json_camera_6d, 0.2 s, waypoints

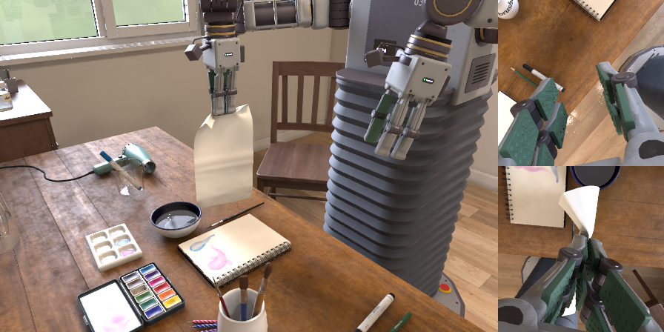R -58 -137 832, 2 90 44, -44 -39 81, 2. L 240 -44 640, -24 87 42, -4 -44 89, 45. Camera 535, -2 -90 -44
{"right": {"position": [-0.058, -0.137, 0.832], "rotation": [-0.897, 0.206, -0.391, -0.442, -0.387, 0.809], "gripper": 0.002}, "left": {"position": [0.240, -0.044, 0.640], "rotation": [-0.969, -0.201, -0.146, -0.042, -0.444, 0.895], "gripper": 0.045}}

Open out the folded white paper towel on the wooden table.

{"right": {"position": [-0.058, -0.134, 0.838], "rotation": [-0.885, 0.217, -0.412, -0.465, -0.382, 0.798], "gripper": 0.000}, "left": {"position": [0.240, -0.044, 0.640], "rotation": [-0.969, -0.201, -0.146, -0.042, -0.445, 0.895], "gripper": 0.045}}
